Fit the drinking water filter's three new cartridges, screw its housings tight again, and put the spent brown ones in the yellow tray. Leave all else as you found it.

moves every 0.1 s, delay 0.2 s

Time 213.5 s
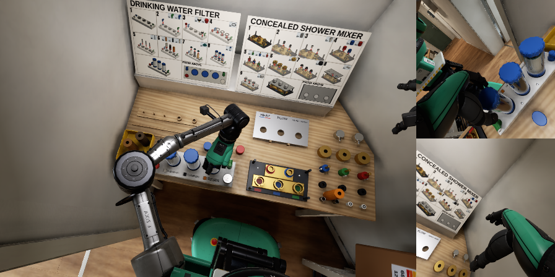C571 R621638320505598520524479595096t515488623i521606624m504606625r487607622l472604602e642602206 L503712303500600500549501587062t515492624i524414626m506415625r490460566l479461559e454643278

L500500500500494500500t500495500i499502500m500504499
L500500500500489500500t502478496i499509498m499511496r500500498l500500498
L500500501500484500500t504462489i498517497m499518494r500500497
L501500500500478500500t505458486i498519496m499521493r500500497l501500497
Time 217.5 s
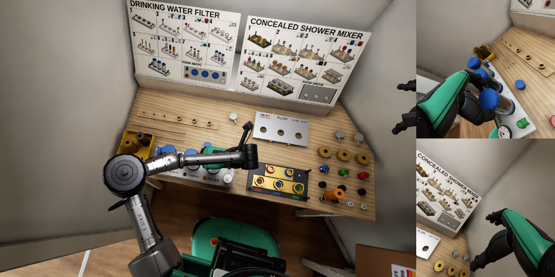C571 R621638320505598520524479595096t515488623i521606624m504606625r487607622l472604602e642601206 L502711303500600501596500473051t513488624i524422625m505421626r490457556l478458551e449639275

L500500500500543500500t499504499i500495500m500495500r500500501l500500501
L499499500500554500500t501509500i500490500m500490500r500502504l500502504
L499499499500559500500t502506500i500492500m501493500r500501503l501503504
L499499499500560500500t502502500i500497500m501498499r500502506l500501504
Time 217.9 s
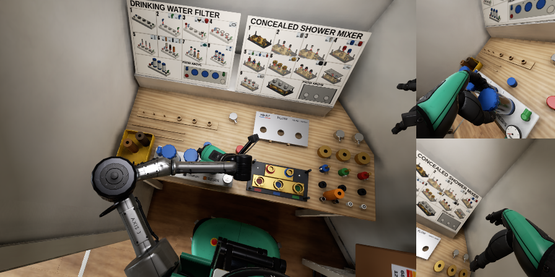C571 R621639320505598520524479595096t515488623i521606624m504606625r487607622l472604602e642602206 L503712303500600500570500429058t512491624i524418625m505417626r490457557l478458551e438638268

L500499500501558500500l500500502
L500499500501555499500t501499500m500501500r500500504l500500502
L500499500500551499500r500500502
L500499501500546499500r500500502l501500502
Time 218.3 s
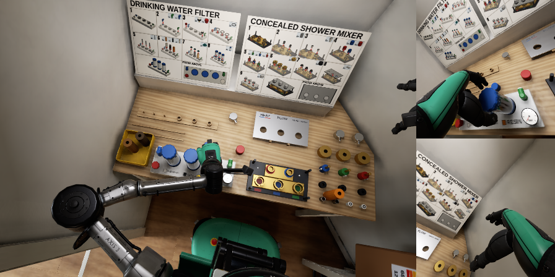C571 R620638320505598520524479595096t515488623i521606624m504606625r487607622l472604602e642602206 L502712303499600500491500400067t514494624i524412625m506413625r490460563l478460556e420643250

L500499501500543499500
L499500501500541499500r500500502l500500502
L499500502500540499500
L499499501500540499500
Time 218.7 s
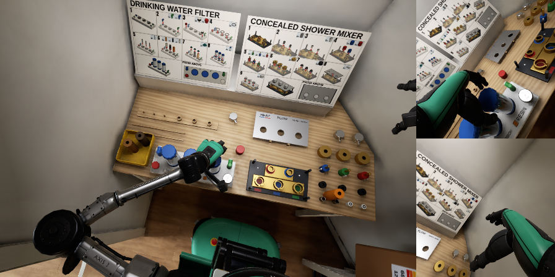C571 R621638320505598520524479595096t515488623i521606624m504606625r487607622l472604602e642602206 L503712303499600500430499429067t515494624i524412625m506413625r490460565l479460558e416646242

L500499501500542499500
L500499501499543499500l501500501
L501499500499547499500
L501499500499553500500
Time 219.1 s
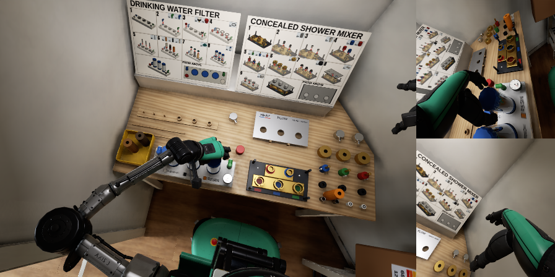C571 R621638320505598520524479595096t515488623i521606624m504606625r487607622l472604602e642602206 L503712304499600501402500482067t515494624i524412625m506413625r490460566l478461559e419645248

L501500500499558500500
L501499500499560500500
L501499499499560500500
L501499499499560501500e542498532
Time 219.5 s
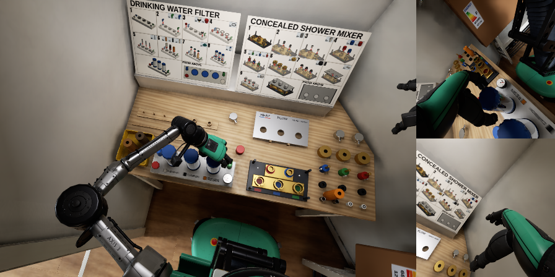C571 R621638320505598520524479595096t515488623i521606624m504606625r487607622l472604602e642601206 L503712304500600501418500558067t515494624i524412625m506413625r491460566l479461560e432644263

L500499499499560501500e544492529
L500499500500560501500
L500499500500555501500e532494516
L500499500500543502500
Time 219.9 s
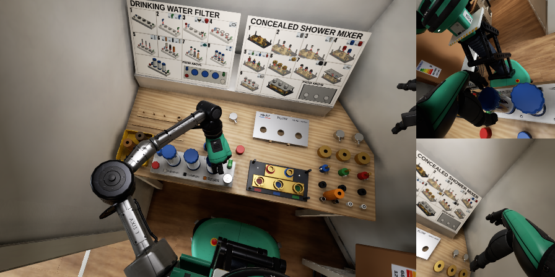C571 R621639320505598520524479595096t515488623i521606624m504606625r487607622l472604602e642602206 L503712303501600500493500600067t515494624i524412625m506413625r491460566l479461560e448643275

L499499500500529502500
L499500500500514501500
L500499500
hold
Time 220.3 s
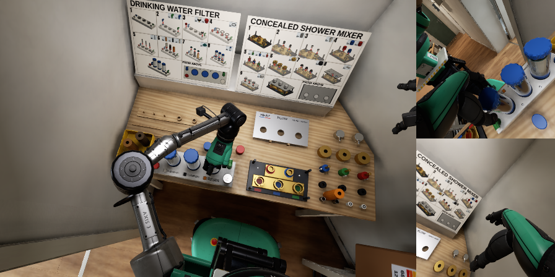C571 R621638320505598520524479595096t515488623i521606624m504606625r487607622l472604602e642601206 L503712303500600500548500588067t515494624i524412625m506413625r491460566l479461560e454641278

hold
Lt500494500i500505500m500505500
L499499500500498500500t500489500i500510500m500510500
L499499500500495500500t500487500i500512500m500512500
L499500500500491500500t500489500i500511500m500511500
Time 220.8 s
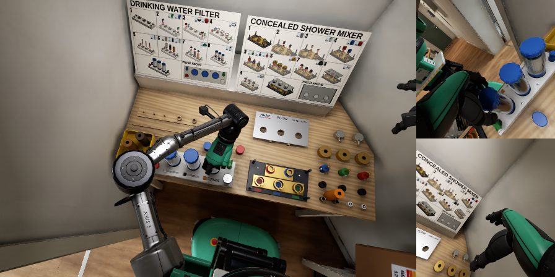C571 R621638320505598520524479595096t515488623i521606624m504606625r487607622l472604602e642601206 L503711303500600500548500588061t515491624i524415625m506416625r491460566l479461560e454641278

L500500500500481500500t501491499i499504499m500504498r500500499l500500499
L501500500500470500500t503473495i498511498m500512496r500500497l500500497e490501496
L501501501500457500500t505458487i498518496m499519493
L500500501500446500500t504458486i498520496m499520494r500500497l500500497e471502485
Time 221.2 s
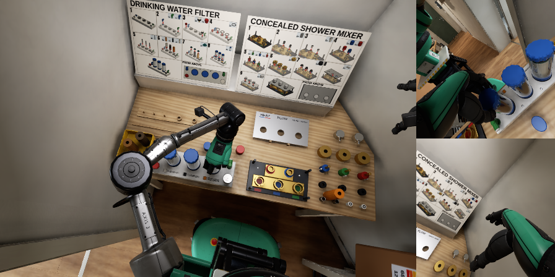C571 R621638320505598520524479595096t515488623i521606624m504606625r487607622l472604602e642602206 L503711303500600500528500596050t514486624i524421625m506421626r491460566l479461559e451642276

L500500500500441499500t504457485i498524495m499524493r499500497
L501500500500440499500l501499498
L501500501500440499500r500500497l501499498e459503468
L501500501501440500500l500499498
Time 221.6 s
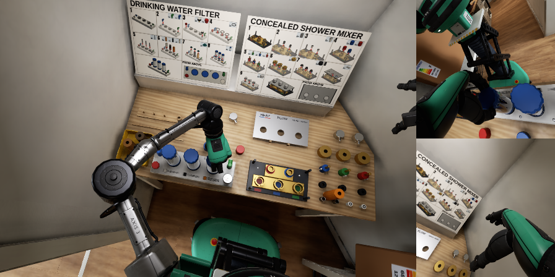C571 R620638320505598520524479595096t515488623i521606624m504606625r487607622l472604602e642601206 L503711303500600499442500581048t515484624i525421625m506421625r490460562l479460555e437644268

L501500501501440500500r500499497l500500498
L501501501501441499500e468503460
L501501502500448499500i497522495m499522493r500499498l500499498
L501500502500455499500t503458485m499521493r500499498
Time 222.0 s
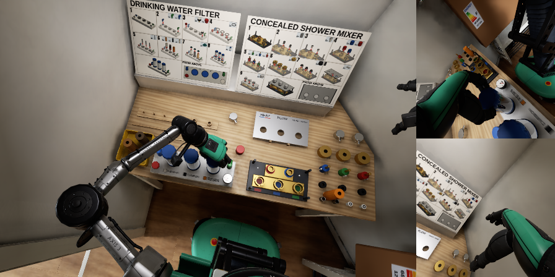C571 R621638320505598520524479595096t515488623i521606624m504606625r487607622l472604602e642602206 L503711303499600500401499517048t516484624i525422625m506422625r490459559l479460553e421645251

L501501502501458500500t503459486
L501501502501459500500
L500501502500460500500t503459487i497520496m500519494r499499499
L500501502500460500500
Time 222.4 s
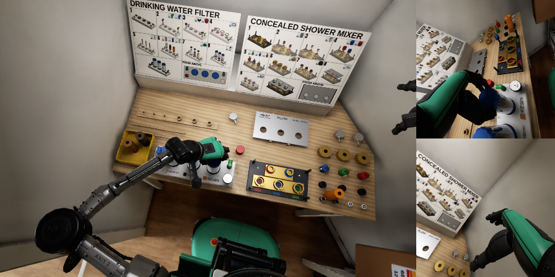C571 R621638320505598520524479595096t515488623i521606624m504606625r487607622l472604602e642602206 L503711303500600500416500445048t516486624i525423625m506423625r490458557l478458551e416647242

L500500502500457501500
L500500502501454501500
L500501502501450501500t503458486m499519494
L499501502500445501500e530489544
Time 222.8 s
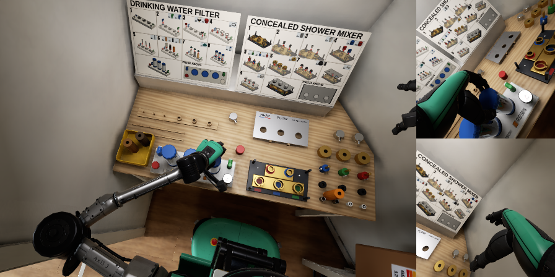C571 R621638320505598520524479595096t515488623i521606624m504606625r487607622l472604602e642602206 L503711303501600500465500406048t515486624i524423625m507423625r490458556l478458551e418646245

L499500502500441501500
L499501502500439502500
L499501501499439502500e551496544
L498500501499440502500
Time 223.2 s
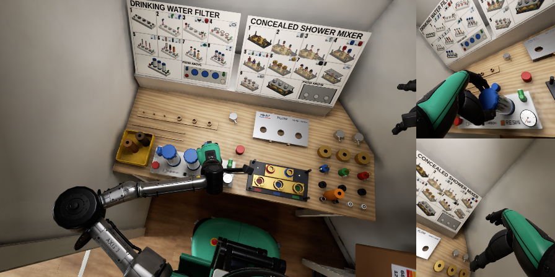C571 R621638320505598520524479595096t515488623i521606624m504606625r487607622l472604602e642602206 L503711303502600501536500407048t514485624i524423625m506422625r490458556l478458551e432643264

L499500500499447502500e539501525
L499500499499459502500t506458487i498518496e529494516
L499500499499474501500e519492509
hold
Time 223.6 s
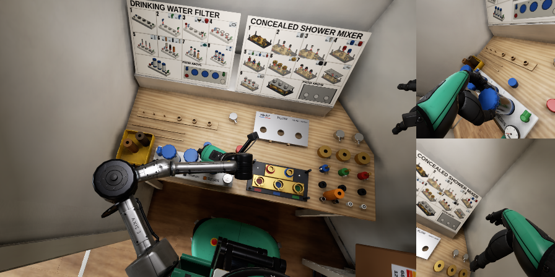C571 R621639320505598520524479595096t515488623i521606624m504606625r487607622l472604602e642602206 L503711303500600501593500463048t513485624i524423625m506422625r490458556l478458551e448642275

L499500499499497501500t506459487
Lt506459487
hold
L500500500499501500500t502478496i499510499m500510498
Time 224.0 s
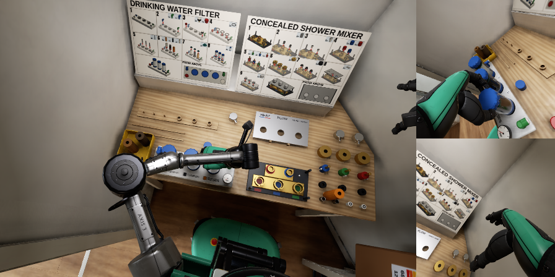C571 R621638320505598520524479595096t515488623i521606624m504606625r487607622l472604602e642602206 L503711303500600501598501478048t514485624i524423625m506422625r490458556l478458551e450641276

Lt499500500i500501500m500501500e502493500
L500501500500503500500t500501500i500499500m500499500
L500501500500507500500t500501500i500499500m500499500e500493499
L500500500500514500500t500501500i500498500m500498500
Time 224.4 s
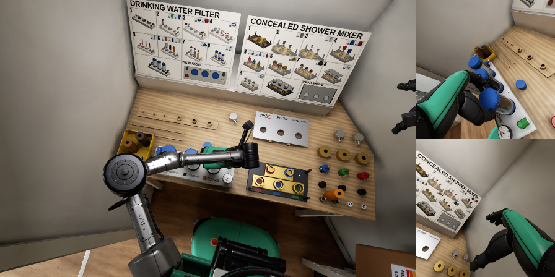C571 R621638320505598520524479595096t515488623i521606624m504606625r487607622l472604602e642601206 L502711303499600500597501476051t514488624i524422625m506421625r490458556l478458551e450639276

L500499501500524500500t499502500i500498500m500497500e489492492
L500500501500536500500t500508499i500492500m500492500r500500503l500501502
L499500500500549500500t500507500i500491500m500491500r500501504l501503503
L499500499500557500500t500504500i499495500m500495500r501503504l501502505
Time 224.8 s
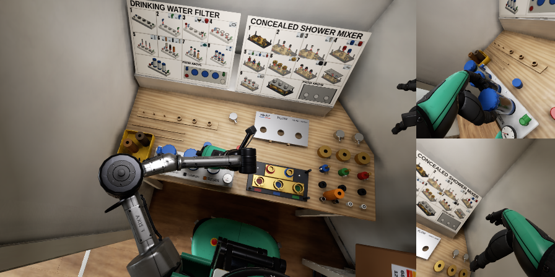C571 R621638320505598520524479595096t515488623i521606624m504606625r487607622l472604602e642601206 L503711303500600500587500451056t514490624i524419625m506418625r490458556l478458551e445636273

L499499499500560499500m500499500r500501505l500501503
L500499499501559499500t500498500m500501500r500501505l500500502
L500499500501557499500r500500504l500500502
L500500500501553499500t501499500
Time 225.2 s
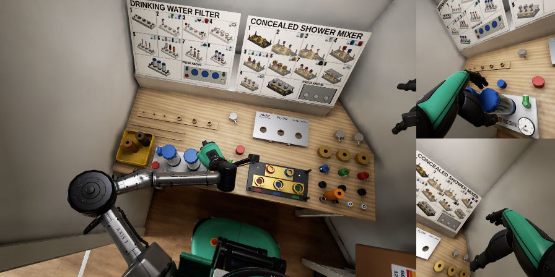C571 R621638320505598520524479595096t515488623i521606624m504606625r487607622l472604602e642602206 L502711303500600499522499403068t514495624i523412625m506412625r490460562l478461556e426640257

L500499500501548499500r500500501l501500502
L499500500500545499500r500500501
L499500501500542499500l500500502
L499499501500540499500l500500501
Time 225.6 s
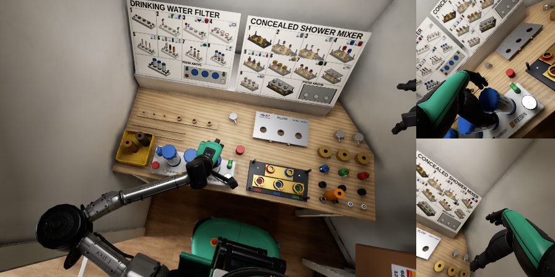C571 R621638320505598520524479595096t515488623i521606624m504606625r487607622l472604602e642602206 L503711303499600500449500414067t515494624i523413625m506412625r490460565l479461558e416646243

L500499501500540499500
L500499501500541499500
L500499501499542499500
L500499501499544499500
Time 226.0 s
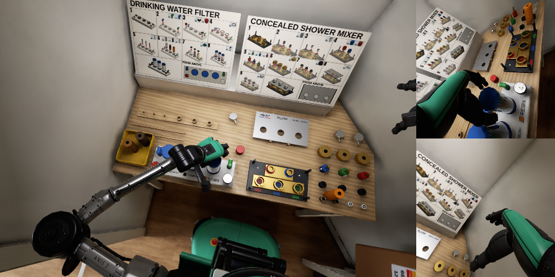C571 R621638320505598520524479595096t515488623i521606624m504606625r487607622l472604602e642602206 L502711304499600501409500459067t515494624i523413625m506412625r490460566l479461560e417645244

L500499500499550499500
L501499500499556500500
L501499500500559500500
L501500500500560500500
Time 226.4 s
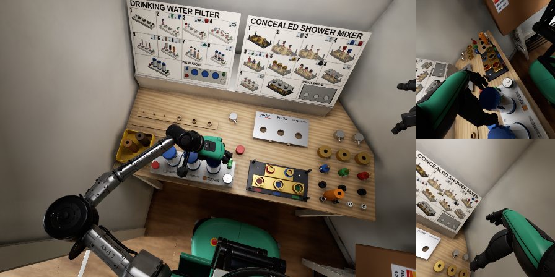C571 R621638320505598520524479595096t515488623i521606624m504606625r487607622l472604602e642601206 L503711304500600500404500527067t515494624i523413625m506412625r490460566l479461560e426644257

L501500499499560501500e542499535
L501500499499561501500e544494531
L500499500500561501500e541493525
L500498500500559501500e535492518
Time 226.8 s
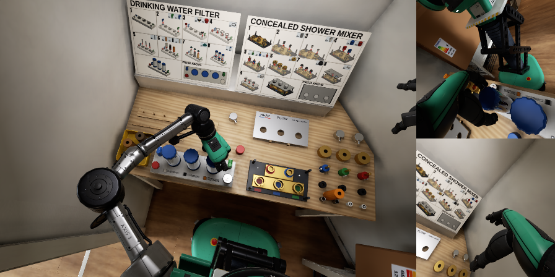C571 R621639320505598520524479595096t515488623i521606624m504606625r487607622l472604602e642602206 L503711303501600500471501596067t515494624i523413625m506412625r490460566l479461560e442643272

L500500500500549502500
L500499500500536502500
L499500500500521501500
hold
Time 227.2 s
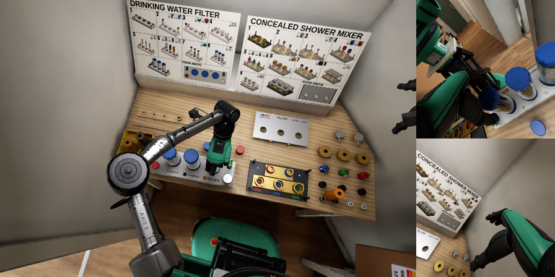C571 R621638320505598520524479595096t515488623i521606624m504606625r487607622l472604602e642602206 L503711303501600499537500593067t515494624i523413625m506412625r490460566l479461560e453641277

hold
hold
Lt500498500i500501500m500502500
L500499499500498501500t500492500i500507500m500507500
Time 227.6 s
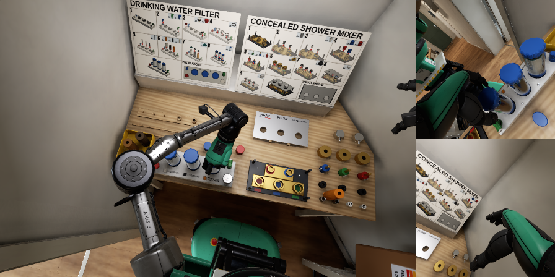C571 R621638320505598520524479595096t515488623i521606624m504606625r487607622l472604602e642602206 L503711303500600499548501588067t515494624i523413625m506412625r490460566l479461560e454641278

L500499499500495500500t500487500i500512500m500512500
L500500499500491500500t500488500i500512500m500512500e498498499
L500500500500481500500t500501500i500499500m500501500
L500500501500470500500t501485498i499505499m500506498r500500498l500500499
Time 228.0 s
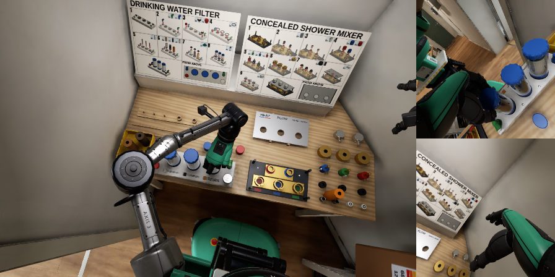C571 R621638320505598520524479595096t515488623i521606624m504606625r487607622l472604602e642602206 L503711303500600499541501591050t515486624i524421626m506421626r490460566l479461560e454641277

L501500501501457500500t503468492i498514497m500514495r500500497l501500497e480502491
L501500500501446500500t504458486i498521495m499520493r500500497
L500500500500441499500t504460487i498521496m499520494r500500497l501499497
L500500500500440499500t504457485i498524495m499523493r500500497e459502472
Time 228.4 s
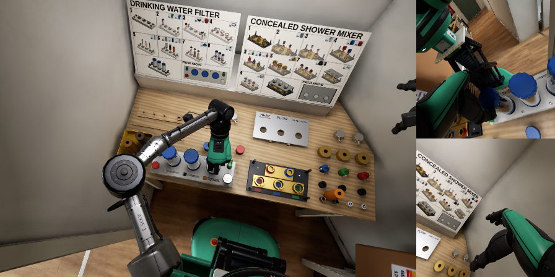C571 R621639320505598520524479595096t515488623i521606624m504606625r487607622l472604602e642602206 L503711303499600500482500598048t516484624i524421625m506421625r490460563l479461557e445642273

L500500500500441499500r500500497l500500498
L501500500500441500500r500500497l500500498
L501500501500440500500
L501500501501441499500m500521494r500499497l500499498
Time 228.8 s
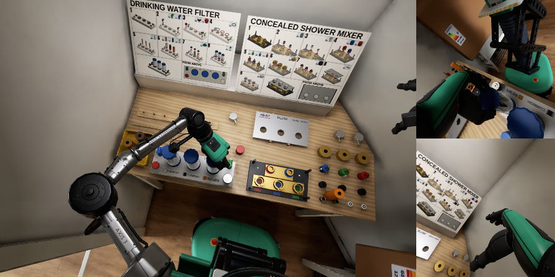C571 R621638320505598520524479595096t515488623i521606624m504606625r487607622l472604602e642602206 L503711304499600500412500548047t516484624i524422625m506422625r490460560l479460554e428643260

L501500501501447499500
L501500501500454499500
L501500501500457499500t503458485i497522495m500520494r499499499l500499499
L501500501500458500500
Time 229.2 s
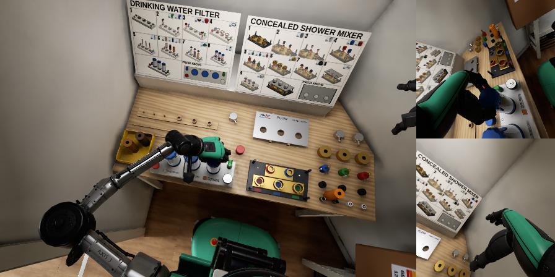C571 R620638320505598520524479595096t515488623i521606624m504606625r487607622l472604602e642602206 L503710304500600500404500472047t516484624i525422625m506422625r490459557l479459552e418646245

L501501501500460500500t503459486i497521496m500519494r500499499l500499499
L500501501500459500500
L500501502500457501500
L500501502501455501500t504459487r500498499
